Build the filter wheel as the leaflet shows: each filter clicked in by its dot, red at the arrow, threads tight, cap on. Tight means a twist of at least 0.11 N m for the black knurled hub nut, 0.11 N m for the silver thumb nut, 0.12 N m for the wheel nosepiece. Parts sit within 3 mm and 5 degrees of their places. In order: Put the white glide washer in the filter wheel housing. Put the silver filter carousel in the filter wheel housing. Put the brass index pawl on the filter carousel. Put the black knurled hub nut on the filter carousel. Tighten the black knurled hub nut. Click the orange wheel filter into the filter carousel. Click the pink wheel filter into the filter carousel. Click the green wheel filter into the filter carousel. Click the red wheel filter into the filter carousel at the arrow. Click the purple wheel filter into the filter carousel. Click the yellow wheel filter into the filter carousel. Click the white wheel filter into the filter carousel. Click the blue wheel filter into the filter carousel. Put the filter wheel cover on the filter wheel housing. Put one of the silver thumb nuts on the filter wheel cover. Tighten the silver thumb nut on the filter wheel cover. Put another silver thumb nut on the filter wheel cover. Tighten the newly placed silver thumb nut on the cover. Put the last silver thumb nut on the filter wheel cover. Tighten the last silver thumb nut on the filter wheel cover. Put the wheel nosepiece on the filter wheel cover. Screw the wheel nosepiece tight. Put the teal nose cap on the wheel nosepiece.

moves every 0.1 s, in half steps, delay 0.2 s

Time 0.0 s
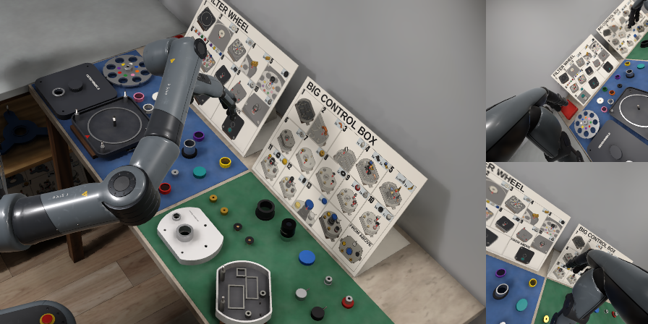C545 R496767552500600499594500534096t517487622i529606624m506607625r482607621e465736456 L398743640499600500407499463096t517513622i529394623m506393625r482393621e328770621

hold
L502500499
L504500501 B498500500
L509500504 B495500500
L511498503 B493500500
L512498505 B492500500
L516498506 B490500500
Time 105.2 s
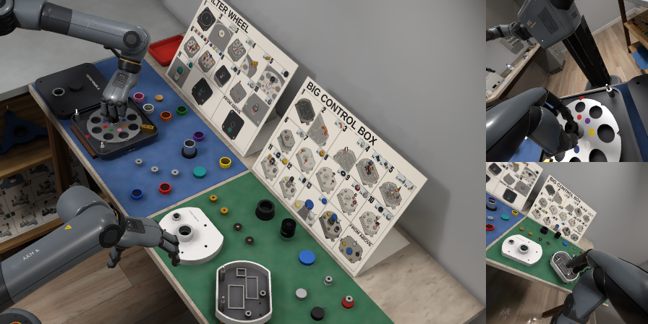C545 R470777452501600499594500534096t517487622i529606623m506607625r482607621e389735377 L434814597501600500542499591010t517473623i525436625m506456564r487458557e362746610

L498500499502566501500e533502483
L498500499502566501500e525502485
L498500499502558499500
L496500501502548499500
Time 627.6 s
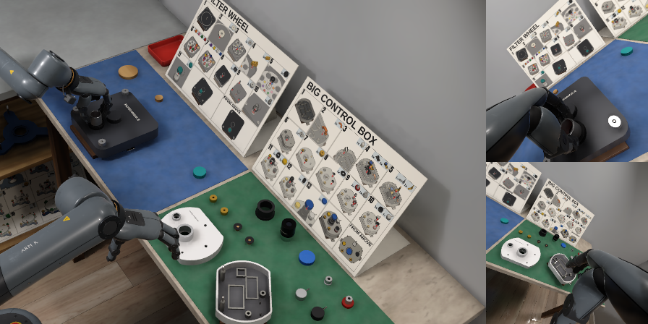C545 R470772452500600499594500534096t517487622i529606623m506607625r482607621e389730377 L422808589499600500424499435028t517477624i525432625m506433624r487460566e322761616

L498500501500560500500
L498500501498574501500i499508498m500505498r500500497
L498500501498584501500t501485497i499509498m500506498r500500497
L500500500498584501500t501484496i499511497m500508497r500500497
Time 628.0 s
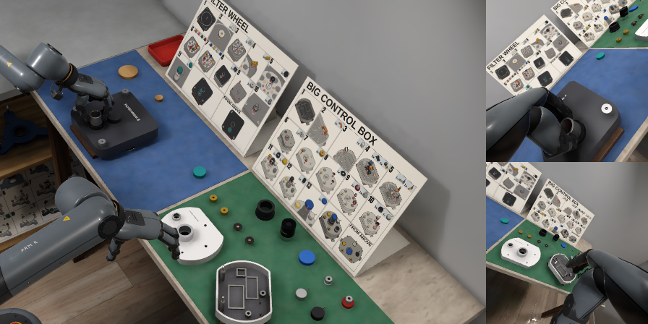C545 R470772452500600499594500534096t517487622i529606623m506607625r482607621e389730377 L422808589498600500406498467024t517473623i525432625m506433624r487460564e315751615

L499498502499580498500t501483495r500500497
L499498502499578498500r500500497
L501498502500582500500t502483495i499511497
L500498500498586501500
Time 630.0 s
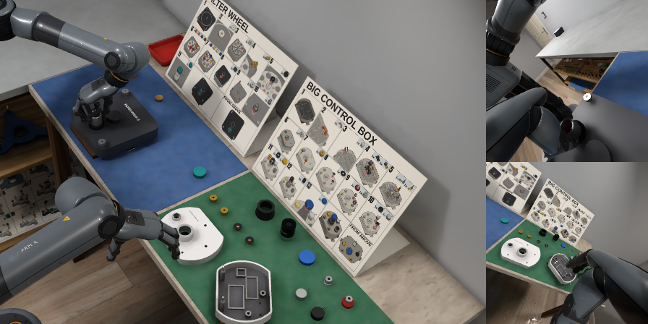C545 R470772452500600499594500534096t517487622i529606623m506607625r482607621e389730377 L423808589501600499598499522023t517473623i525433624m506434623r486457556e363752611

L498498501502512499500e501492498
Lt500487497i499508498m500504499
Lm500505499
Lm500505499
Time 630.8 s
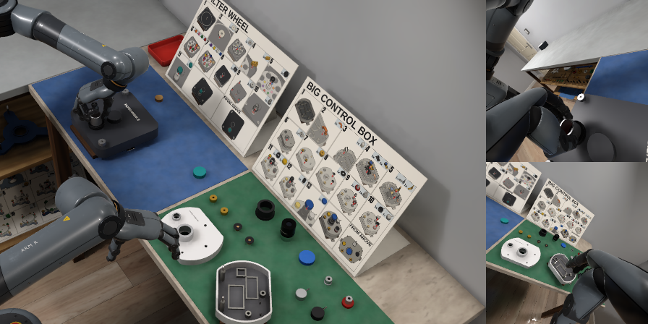C545 R470772452500600499594500534096t517487622i529606623m506607625r482607621e389730377 L423808589501600500600499505024t517474623i525433624m506434624r486457556e364747610

Lt500501500i500499500m500499500
Lt500501500i500498500m500498500
Lt500502500i500498500m500497500
Lt500504500i500496500m500495500r500500501
Lt500507500i501494500m500493500r500501505
Lt500505500r500503506
Lr500502507
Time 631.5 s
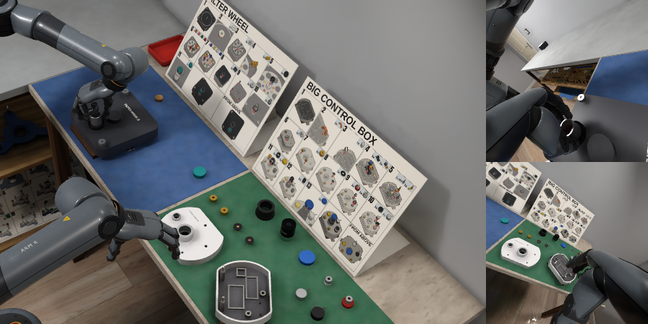C545 R470772452500600499594500534096t517487622i529606623m506607625r482607621e389730377 L423808590501600500600499505032t517478624i526429625m506430624r486457556e364747610

Lr500501505
L500500500500490500500r500500504e499490498
L500500500500474500500e498488499
L501498502500454500500
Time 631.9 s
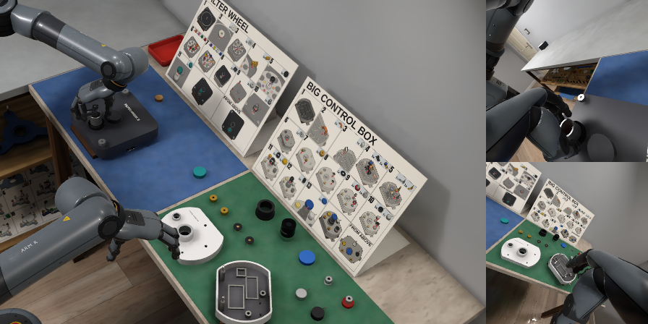C545 R470772452500600499594500534096t517487622i529606623m506607625r482607621e389730377 L423808590501600500600499505042t517483624i526424624m506424624r487460564e364747610

L501498502500438500500
L499500502500420500500
L496500501499408498500e457492516
L498500501499402498500e445486518
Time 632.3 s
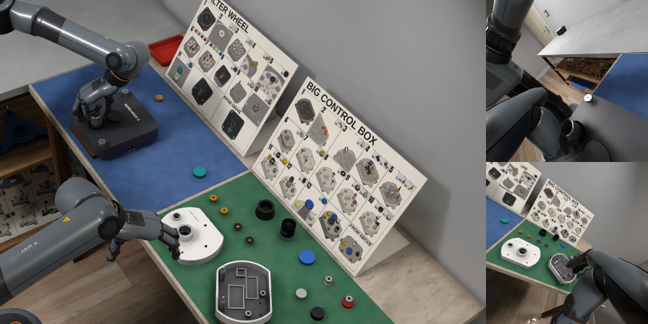C545 R470772451501600499594500534096t517487622i529606623m506607625r482607621e389730377 L423808590501600501593499536042t517483624i526424624m506424624r487460566e363746610

L498498501498400501500e436486516
L499500498498398501500e427484514
L499500498499398498500e418482511
L498500501499400498500e412478506
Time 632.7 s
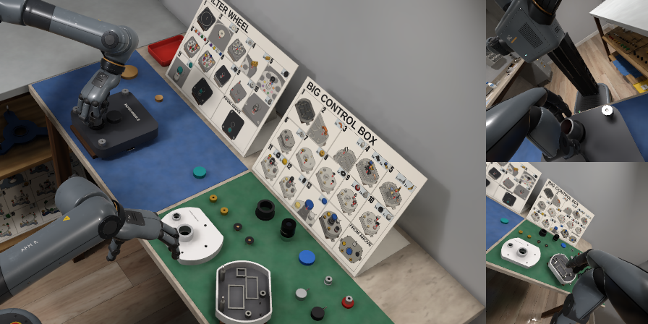C545 R470772452500600499594500534096t517487622i529606623m506607625r482607621e389730377 L422808590501600502546498589042t517483624i526424624m506424624r487460566e352744614

L498500501499398498500
L498500501499400498500
L498500499499400498500
L499500498499406498500
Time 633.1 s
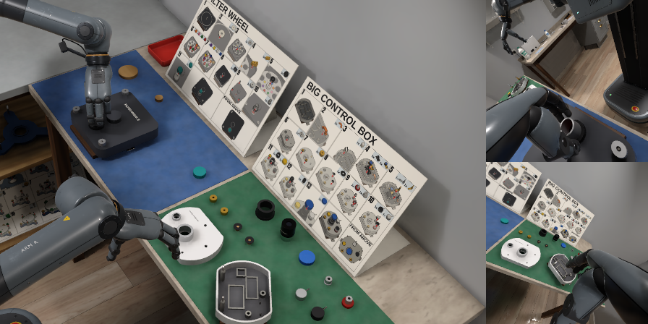C545 R470771452500600499594500534096t517487622i529606623m506607625r482607621e389730377 L422808590499600502471498596042t517483624i526424624m506424624r487460566e334739615

L499500498499416498500
L499500498501422498500
L499500496501426498500
L499500496499428498500
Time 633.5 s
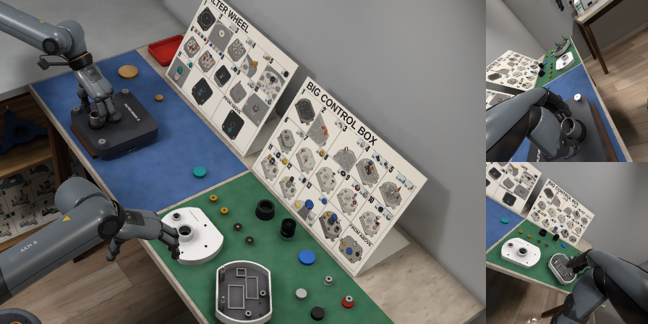C545 R470772452500600499594500534096t517487622i529606623m506607625r482607621e389730377 L422808590498600501416498555042t517483624i526424624m506424624r487460566e319736612

L499500496499440498500
L499500496501462498500
L501500498501482498500
L500500500500486500500
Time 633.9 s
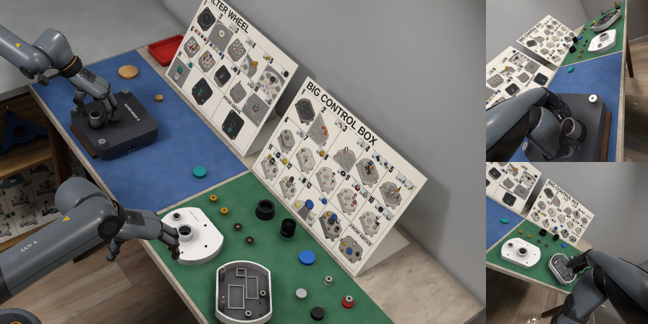C545 R470772452500600499594500534096t517487622i529606623m506607625r482607621e389730377 L422808590498600500400498505042t517483624i526424624m506424624r487460566e313736611

L500500500500486500500
L500500500500488500500
L499500498500488500500
L500500500500486500500
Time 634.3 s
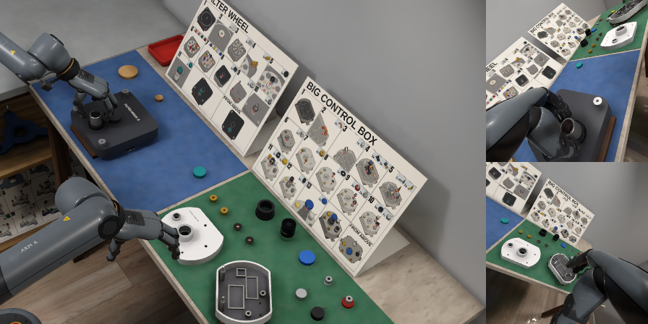C545 R470772452500600499594500534096t517487622i529606623m506607625r482607621e389730377 L422808590499600500400499492042t517483624i526424624m506424624r487460566e313736611

L501500502500486500500
L500500500500488500500
L499500498501488502500e504512505
L499500498500486500500e504516505
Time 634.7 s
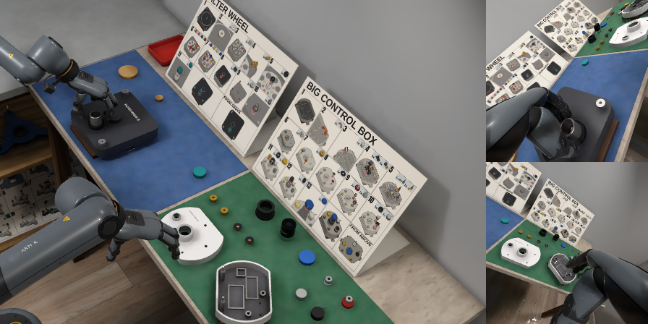C545 R470772452501600499594500534096t517487622i529606623m506607625r482607621e389730377 L422808590499600500402499482042t517483624i526424624m506424624r487460566e314736611

L498502501500486500500e502516506
L500500500500486500500e504516505
L500500500500486500500e504520505
L501498498500472500500e510550514
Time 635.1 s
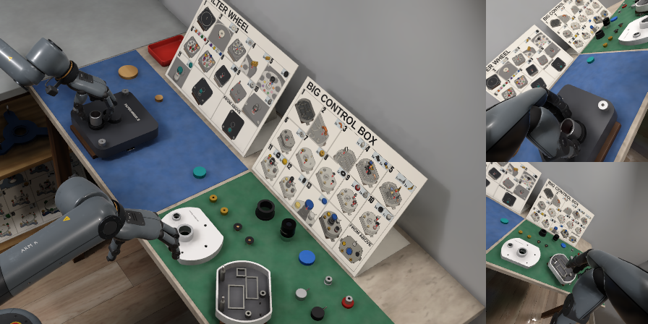C545 R470771452501600499594500534096t517487622i529606623m506607625r482607621e389730377 L422808589498600500404499473042t517483624i526424624m506424624r487460566e314739612

L500502500500450500500e523598523
L499502502500446500500e531604520
L501500502502458499500
L500500500502476499500
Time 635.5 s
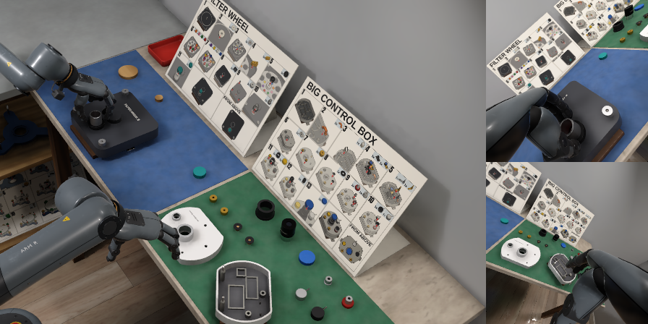C545 R470772451501600499594500534096t517487622i529606623m506607625r482607621e389730377 L422808589499600499412498452042t517483624i526424624m506424624r487460566e317750615

hold
hold
hold
Lt500499500
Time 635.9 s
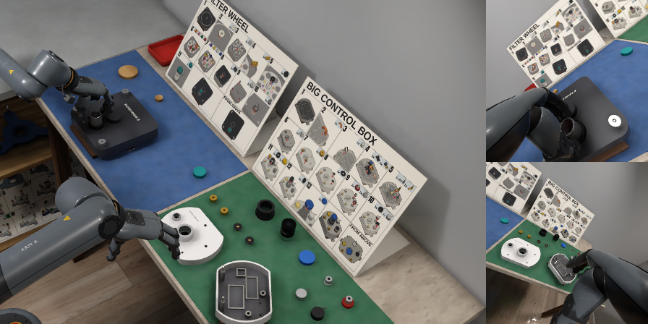C545 R470772452500600499594500534096t517487622i529606623m506607625r482607621e389729377 L422808589499600499424499435042t517483624i526424624m506424624r487460566e321760616

Lt500493500i499506500m500506500
Lt500488500i499511500m500511500
Lt500496500i500501500m500501500
L500500500500498500500t501490498i500504499m500504499r500499498
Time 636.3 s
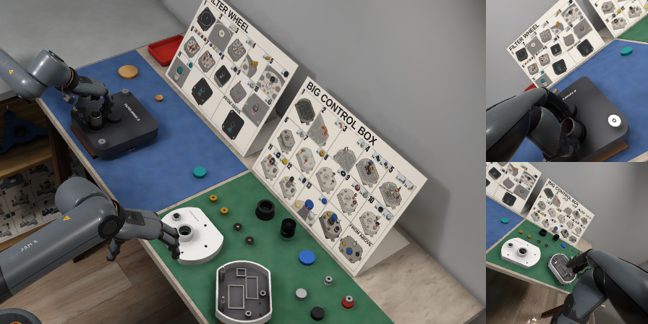C545 R470772452500600499594500534096t517487622i529606623m506607625r482607621e389729377 L422808589499600499424499435035t517479624i526428625m506428624r487460566e321760616

Lt502484496i499507498m500506498r500500497
L500500500500500500500t502482495i499509498m500508498r500500497
L502498501500508500500t502482495i499509498m500507498r500500497
L502498501500520500500t502485496m500505499r500500497
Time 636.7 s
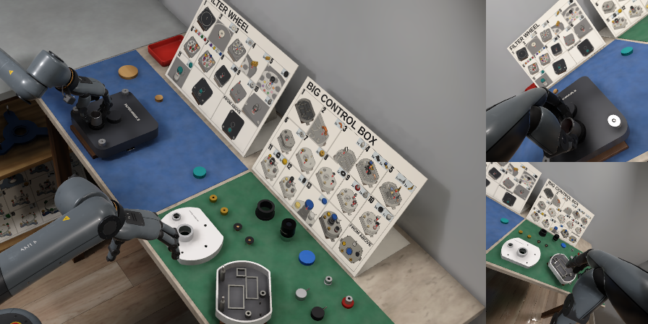C545 R470772452501600499594500534096t517487622i529606623m506607625r482607621e389729377 L422808589499600499425499434025t517473623i526431624m506433624r487460564e321760616

L501498502500536500500t501486497i499507499m500504499r500500497
L500498500500554500500t502484496m500505499r500500497
L500500500500572500500t502482495i499509498m500506498
L499500498500584500500t502481494r500499498
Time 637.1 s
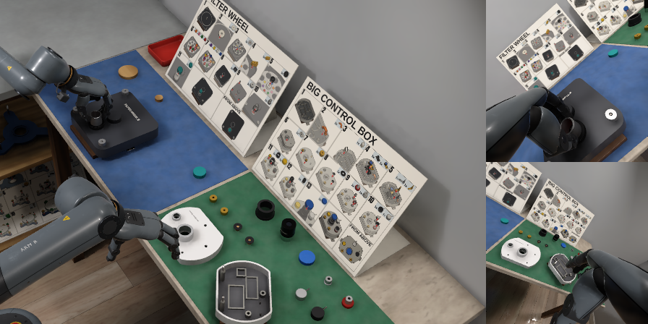C545 R470772452501600499594500534096t517487622i529606623m506607625r482607621e389729377 L421808589498600500413498451024t517473623i525432624m506433624r487460560e318755616

L500500500500586500500r500499498
L501500502498582501500t502483495i499510497m500507497
L501500502498580501500
L502500501500580500500r500499499
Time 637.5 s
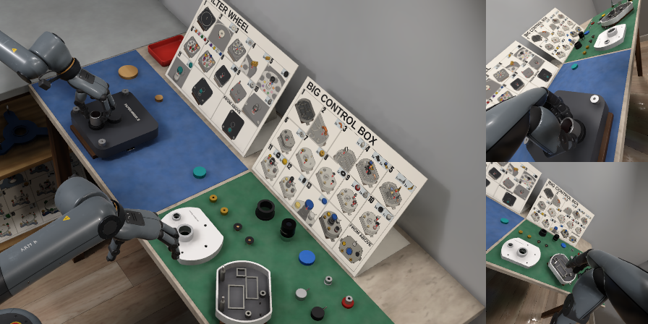C545 R470772452501600499594500534096t517487622i529606623m506607625r482607621e389729377 L421808590498600501400498509024t517472623i526431625m506433624r487459558e313739612

L502498501500584500500
L502498499500588500500
L499498498500592500500
L499500498500592500500
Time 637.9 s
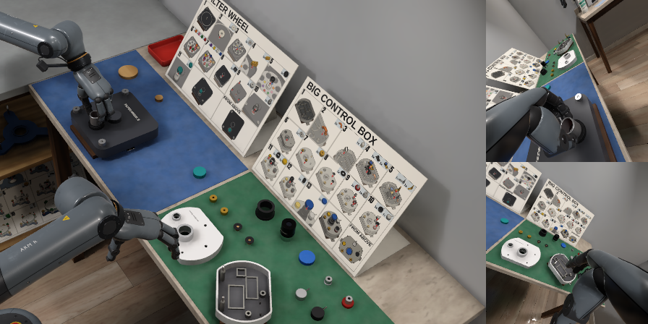C545 R470771452501600499594500534096t517487622i529606623m506607625r482607621e389729377 L422808590499600502424498564024t517472623i525431624m506433624r486458557e316750615

L501500498501594502500
L499500498501594502500e595544496
L499500498501592502500e589528492
L498498499502592501500e584514487
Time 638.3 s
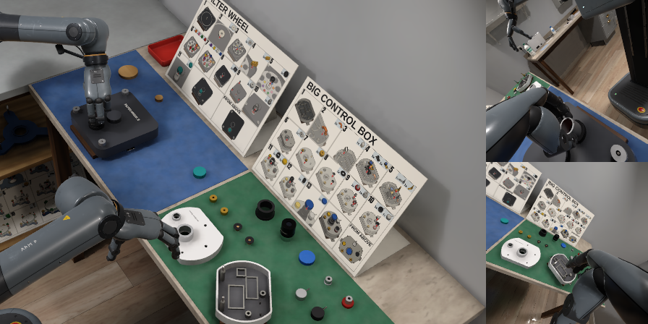C545 R470772452501600499594500534096t517487622i529606623m506607625r482607621e389729377 L422808590501600501482499598023t517473623i525432624m506434624r486458556e332767617

L498498499502594501500e578482489
L499498498502592501500e570460489
L499496498502592501500e563448489
Re500500500 L498498499502592501500e554436487
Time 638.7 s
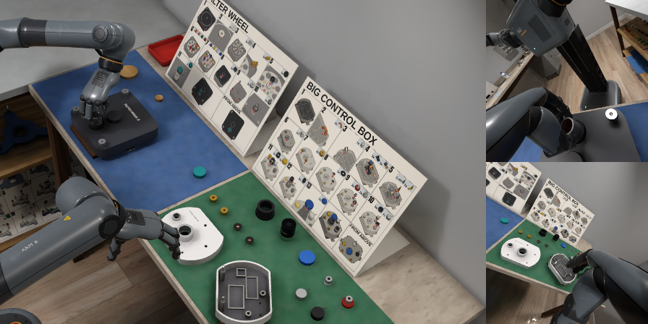C545 R470772452500600499594500534096t517487622i529606623m506607625r482607621e389730377 L423808590502600500549499587023t517473623i525432624m506434623r486458556e349769615

Re500498500 L498498501502590501500e544428486
L498498501502580501500e533428485
L496498501502566499500e521444488
L497498503502548499500e512460490
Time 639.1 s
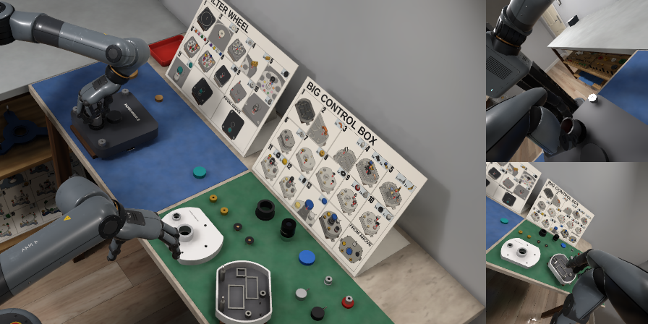C545 R470772452500600499594500534096t517487622i529606623m506607625r482607621e389730377 L423808589501600499593499537023t517473623i525432624m506434623r486458556e361756612

L499500502502532499500e509472493
L497498503502516499500t500485496i499508499m500504499r500499500e503486497
Lt501483495i499509498m500505498
Lt501482495m500506498
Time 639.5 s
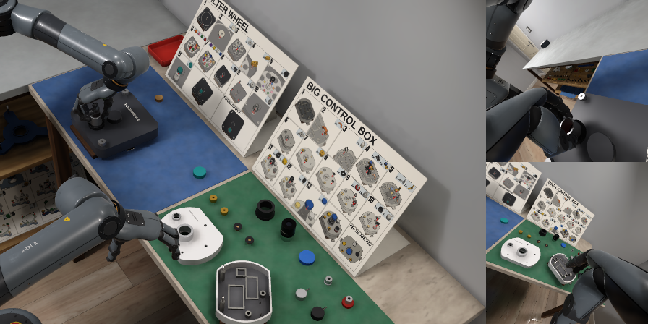C545 R470771451500600499594500534096t517487622i529606623m506607625r482607621e389730377 L423808589501600499600499506023t517473623i525432624m506434623r486458556e365747610

hold
Lt502486496i500507498m500505498
Lt501495499i500502500m500502500
Lt500501500i500499500m500499500
Lt500501500i500498500m500498500
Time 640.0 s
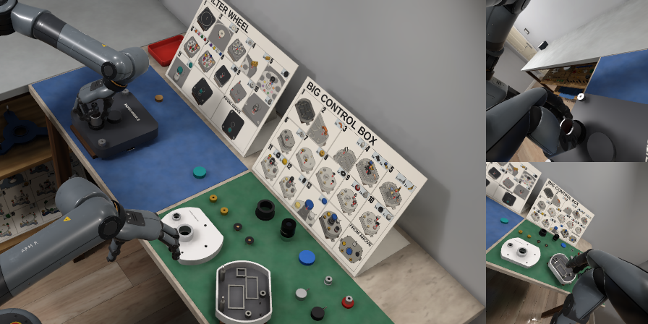C545 R470772451500600499594500534096t517487622i529606623m506607625r482607621e389730377 L423808589501600499600499505025t516474623i525432625m506433624r486457556e365746610

L499500502500500500500t500501500i500498500m500498500
Lt500501500i500497500m500497500
L500500500t501505500i501494500m500494500r500501501
Lt501507500m500494500r500501505
hold
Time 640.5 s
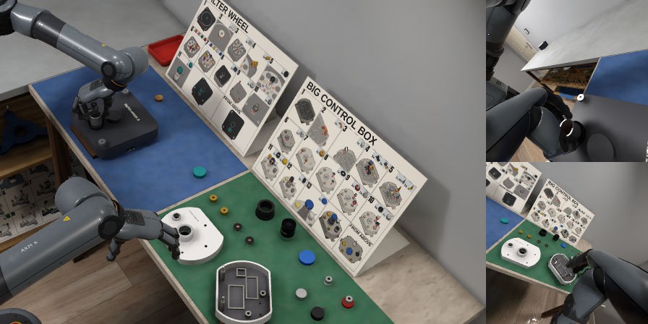C545 R470772452500600499594500534096t517487622i529606623m506607625r482607621e389730377 L423808590501600499600499505031t515477624i526429625m506430624r486457556e364746610

Lt501503500m500498501r500501505
L500500500500498500500r500501505
L500500500500486500500r500501504e499490498
L500500500500472500500r500501503e498480499
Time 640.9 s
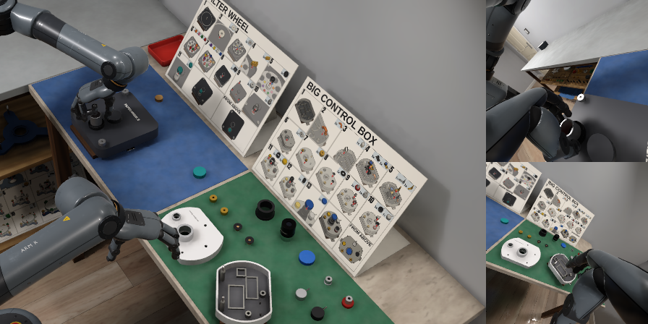C545 R470772452500600499594500534096t517487622i529606623m506607625r482607621e389730377 L423808590501600500600499505042t517483624i526424625m506425624r487458562e364746610

L500498500500452500500e492484502
L500500500500434500500t500499500e483494507
L498502501500418500500e470498511
L499500502500404500500e456496514
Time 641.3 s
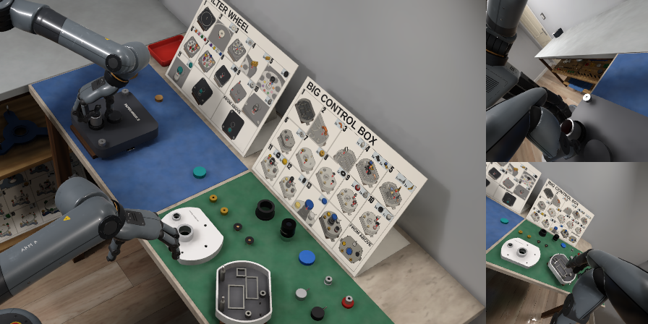C545 R470772451500600499594500534096t517487622i529606623m506607625r482607621e389729377 L423808590501600500595499532042t517483624i526424625m506424625r487460566e364743610

L499500502498400499500e443498520
L498498501498398499500
L498498501500398500500
L498500499500400500500
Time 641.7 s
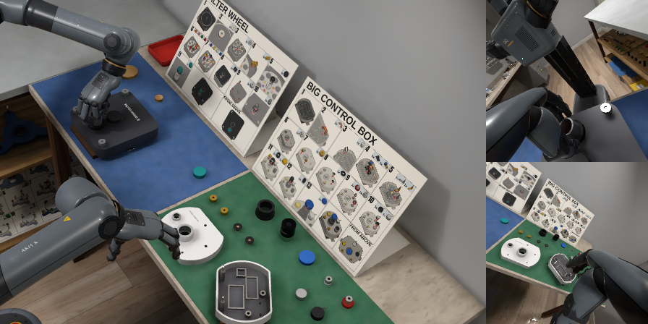C545 R470771452500600499594500534096t517487622i529606623m506607625r482607621e389730377 L423808590501600501551498586041t517482624i526424624m506424625r487460566e355743613

L498500499499400498500
L498500499499398498500
L498498501499398498500
L498500501499402498500
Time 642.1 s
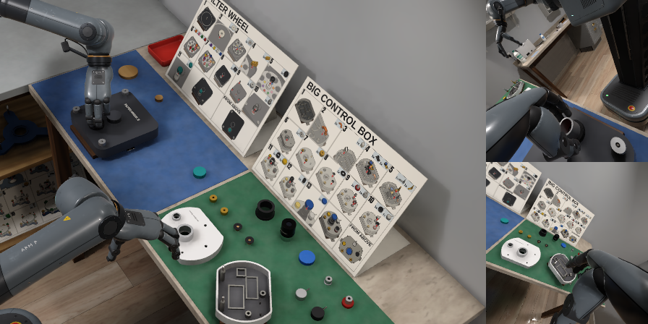C545 R470772452500600499594500534096t517487622i529606623m506607625r482607621e389729377 L422809590499600502477498597041t517482624i526424624m506424625r487460566e338740615

L499500498499410498500
L499500496501418498500
L499500498501422498500
L499500496499426498500
